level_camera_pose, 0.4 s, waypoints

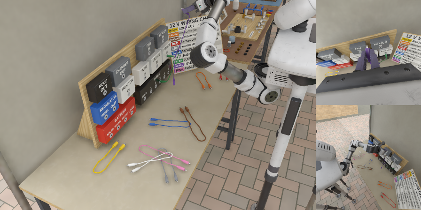R 121 508 1438, -77 49 41, 47 0 88, 12. Base. Camera 1051, -3 61 79, 100 4 0
R530627609423549541547500588012 B500500500

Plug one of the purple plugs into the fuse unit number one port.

R530627608422548541547500589000
